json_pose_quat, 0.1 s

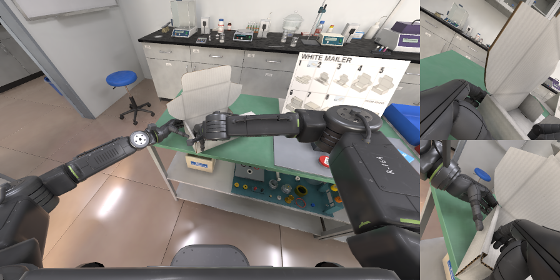R 507 44 847, 5 11 -99, 93 36 9, 61, tips 13 2 105, 17 76 106, 3 76 105, -11 77 102, -23 77 91. L 583 99 851, 7 -96 -28, -100 -7 0, 81, tips 13 11 103, 17 -88 105, 3 -89 105, -10 -90 102, -24 -88 86. Base. Head 0 48. Camera 133 1 1276, 67 0 -75, 0 -100 0
{"right": {"position": [0.507, 0.044, 0.847], "rotation": [0.009, -0.563, -0.824, -0.058], "gripper": 0.061, "thumb": [0.013, 0.002, 0.105], "index": [0.017, 0.076, 0.106], "middle": [0.003, 0.076, 0.105], "ring": [-0.011, 0.077, 0.102], "little": [-0.023, 0.077, 0.091]}, "left": {"position": [0.583, 0.099, 0.851], "rotation": [0.408, 0.586, -0.544, 0.441], "gripper": 0.081, "thumb": [0.013, 0.011, 0.103], "index": [0.017, -0.088, 0.105], "middle": [0.003, -0.089, 0.105], "ring": [-0.010, -0.090, 0.102], "little": [-0.024, -0.088, 0.086]}, "base": [0.000, 0.000, 0.000], "head": [-0.001, 0.839]}

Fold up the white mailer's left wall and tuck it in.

{"right": {"position": [0.501, 0.037, 0.865], "rotation": [-0.001, -0.559, -0.827, -0.049], "index": [0.017, 0.077, 0.106], "little": [-0.023, 0.078, 0.091]}, "left": {"gripper": 0.080, "index": [0.017, -0.089, 0.104]}, "head": [-0.003, 0.839]}
